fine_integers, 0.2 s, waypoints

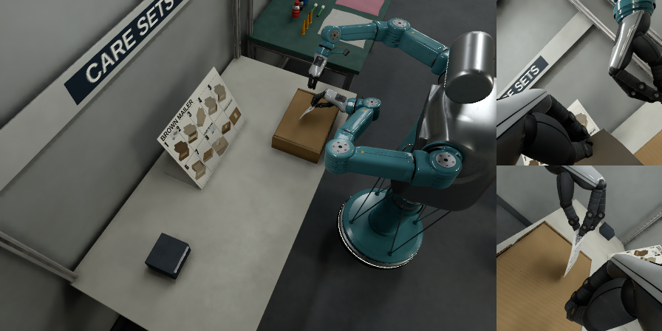R 585 -127 162, 1 7 -100, 14 99 7, 0, tips 15 44 123, 21 49 125, 6 48 124. L 533 3 200, 64 0 -77, -77 1 -64, 0, tips 14 -42 124, 21 -49 125, 4 -53 125. Base. Camera 395 967 1228, 22 -48 -85, -91 -42 0
58508,-12741,16210,2217,31230,1121,0,1469,4414,12311,2131,4945,12514,641,4820,12418,53326,284,20001,-18120,18232,-6598,0,1422,-4165,12359,2116,-4946,12482,438,-5308,12520,0,0,0

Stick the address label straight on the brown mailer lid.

58464,-12811,16173,2219,31230,1126,44,1911,7161,10840,1906,2934,11499,524,4013,11948,55326,-1600,17954,-19370,17129,-6865,0,2388,-7069,10855,1882,-2959,11394,486,-4225,11934,-1,22,2
